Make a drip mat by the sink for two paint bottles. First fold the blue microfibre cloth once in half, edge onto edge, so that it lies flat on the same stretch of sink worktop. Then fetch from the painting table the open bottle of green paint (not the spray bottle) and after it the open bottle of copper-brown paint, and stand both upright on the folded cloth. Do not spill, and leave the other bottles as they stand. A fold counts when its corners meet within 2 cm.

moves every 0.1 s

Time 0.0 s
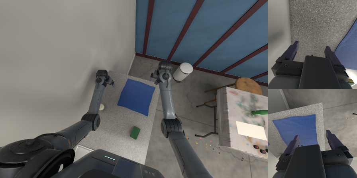C569 R549673335500600500596500472094e551630245 L438710342500600500596500472094e435646252 E517569

R500500500500500500460 L500500500500500500460
R501505497500495500460 L504500500500505500460
R502512493500488500460 L510499500500512500460
R504520489500484500500 L516499500500517500500
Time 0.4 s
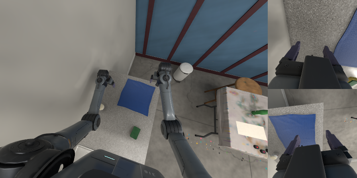C569 R550676333500600500599500483084e551631244 L441710342500600500592500460076e435646252 E517569

R505525486500483500460 L521498500500518500460
R505528484500483500460 L524498500500518500462
R505529484500482500467 L524498500500518500500
R505530484500482500500 L524498501500518500500
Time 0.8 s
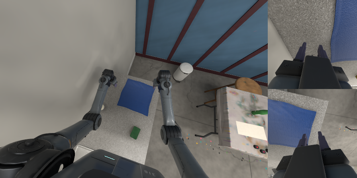C569 R552689326500600500599500511032e552637236 L451709342500600500577500437036e437645253 E517569

R505529484500483500500 L524498501500518500500
R505529484500483500500 L524498500500518500500
R506529484500483500500 L524498500500518499500
R505525485500483500500 L524498500500518499500
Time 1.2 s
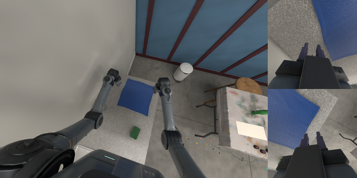C569 R555701319500600500593500536029e553641229 L462708343500600500557500418030e439645255 E517569

R503518489500482500500 L524498500500518500500
R502511494500482500500 L524498501500518500500
R501505498500483500500 L524497501500518500500
R500501500500483500500 L524497501500518500500
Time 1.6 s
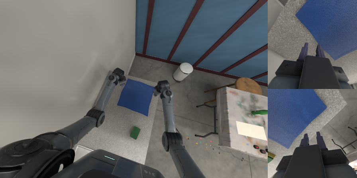C569 R555706317500600500580500560029e555642227 L472707343500600500532500405030e442643258 E517569

R500499500500483501500 L523498500500518500500
R501499500500483501500 L524498500500517500500
R500500500500483500500 L524498500500518500500
R500500500500483500500 L524498501500518499500
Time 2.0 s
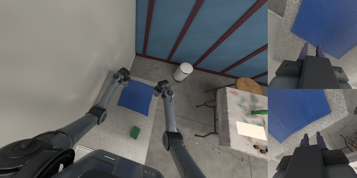C569 R555706316500600500562500579029e555642228 L483706343500600500505500400030e445641262 E517569

R500500501500482500500 L524498501500518499500
R500500501500482500500 L521498500500518500500
R500500500500483500500 L515498500500517500500
R499500499500488500500 L509499500500518500500
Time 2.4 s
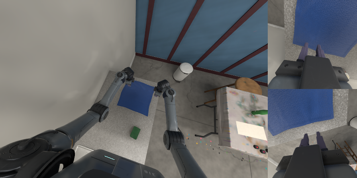C569 R555705317500600500539500592029e556641229 L491705343500600500478500403030e449638266 E517569

R500500500500495500500 L504500500499518500500
L500500500500513500500
hold
hold
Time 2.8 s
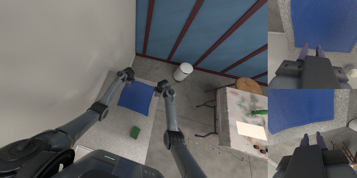C569 R555705317500600500537500593029e557641229 L491705343500600500463500407030e448637267 E517569

hold
hold
B505499502
B518498506
B534497511
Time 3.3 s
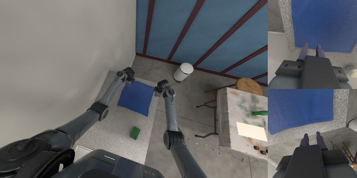C569 R555706316500600500537500593029e557641229 L491706342500600500463500407030e449637267 E517569

L501498504500500500500 B544496515
B545496515
B538496513
B523498508
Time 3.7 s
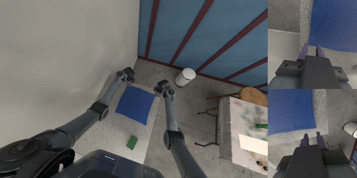C569 R555705317500600500537500593029e557641229 L492705344500600500463500407030e449637267 E517569

hold
hold
hold
hold
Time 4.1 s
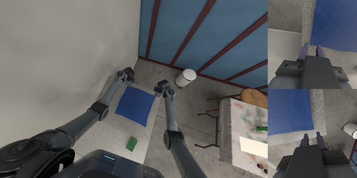C569 R555706316500600500537500593029e557641229 L491706343500600500463500407030e449637268 E517569

hold
hold
R499511500 L495511501
R498522500 L491522502500501500500
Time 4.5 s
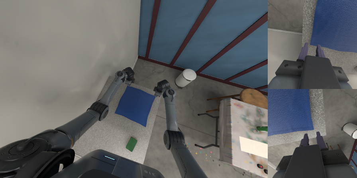C569 R555707317500600500537500593029e557641229 L491707343500600500463500407030e448637268 E517569

R497528499500501500500 L488527501
R497528499 L491527501
R498526499 L494526501
R498522500 L497523501
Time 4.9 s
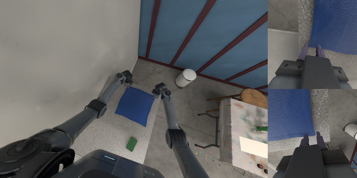C569 R554719316500600500538500592029e559639231 L487719344500600500462500407030e446636271 E517569

R499516500 L499517501
R499511500 L499512501
R499506499 L500506500
hold
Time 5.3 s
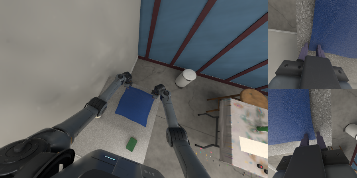C569 R554724317500600500538500592029e560638233 L486724344500600500462500407031e446634273 E517569

R499502499500500500470 L499503498500501500470
hold
hold
hold
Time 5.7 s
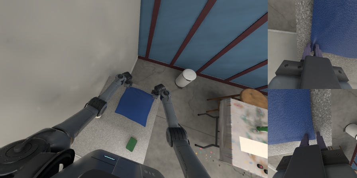C569 R554724317500600500538500592029e560638233 L486724344500600500461500408010e446634274 E517569

hold
hold
hold
hold
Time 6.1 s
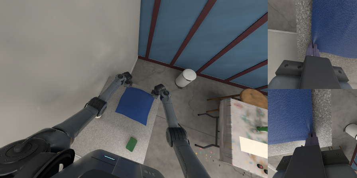C569 R553724317500600500538500592003e560638233 L486724344500600500461500408004e446634274 E517569

R499498497 L499498497
R498490494 L498490494
R496481491 L496481491
R495473490 L495473490
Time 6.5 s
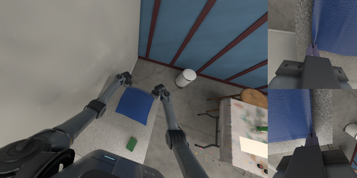C569 R552720314500600500538500592003e559641229 L486720342500600500461500408004e444637269 E517569

R497476492 L496476492
R499489495 L498489495
L500497499
hold
